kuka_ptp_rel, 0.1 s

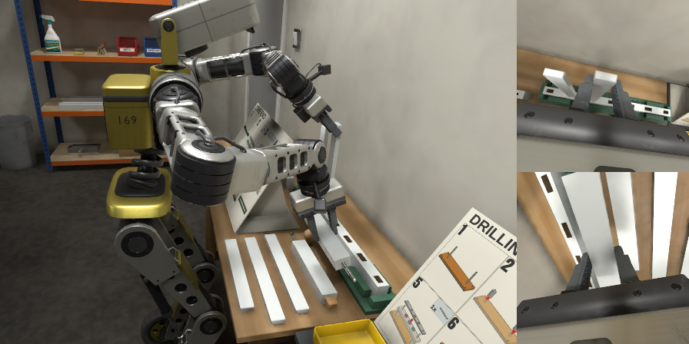R joints 94 88 -105 128 -109 68 -46, 374 -347 111, 31 1 -95, -95 -1 -31, 35. L joints 103 -14 -86 84 -123 98 95, 450 -154 296, 71 1 -70, 1 -100 0, 29. Torso joints 401. Base. Camera 43 -1019 588, 22 88 -41, 98 -21 5

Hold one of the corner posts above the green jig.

R: GRIP(25.7)
L: PTP_REL {A1 -0.05, A2 -0.21, A3 0.19, A4 -0.45, A5 0.34, A6 0.31, A7 0.14}
L: GRIP(47.9)
